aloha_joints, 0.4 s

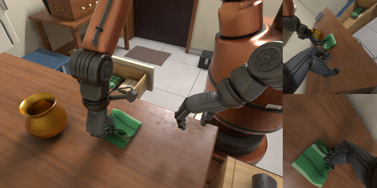R joints 34 58 17 72 -45 45 8, 515 -369 888, -53 5 -85, 84 -8 -53, 0, tips 13 34 105, 18 43 106, 3 44 108, -10 38 102. L joints -29 59 -3 99 66 13 -110, 437 -162 953, -1 0 -100, -29 96 0, 36, tips 12 -15 104, 17 -64 105, 3 -64 105, -11 -64 102. Torso joints 207. Camera 763 -144 1319, -66 -34 -67, -45 89 -1
[-0.511, 1.037, -0.054, 1.732, 1.155, 0.224, -1.925, 0.45, 0.012, -0.015, 0.104, 0.017, -0.064, 0.105, 0.003, -0.064, 0.105, -0.011, -0.064, 0.102, 0.602, 1.016, 0.298, 1.256, -0.777, 0.792, 0.140, 0.00, 0.013, 0.034, 0.105, 0.018, 0.043, 0.106, 0.003, 0.044, 0.108, -0.010, 0.038, 0.102, 0.207]

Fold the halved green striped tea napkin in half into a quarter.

[-0.511, 1.037, -0.054, 1.732, 1.155, 0.224, -1.925, 0.45, 0.012, -0.015, 0.104, 0.017, -0.064, 0.105, 0.003, -0.063, 0.105, -0.011, -0.063, 0.102, 0.602, 1.013, 0.298, 1.259, -0.777, 0.793, 0.140, 0.15, 0.012, 0.023, 0.104, 0.017, 0.056, 0.106, 0.003, 0.056, 0.105, -0.011, 0.056, 0.102, 0.207]
